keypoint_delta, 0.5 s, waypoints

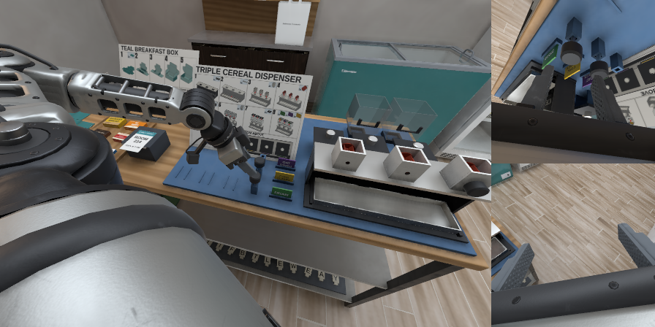R 516 50 -68, 80 53 29, 52 -36 -77, 110. L 8 366 354, 48 87 15, -22 -4 97, 50. Base. Head 45 46. Camera 512, 0 72 70, 100 0 0

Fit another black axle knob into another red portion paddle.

R501500500 L489517499507499497511493498 B500500500
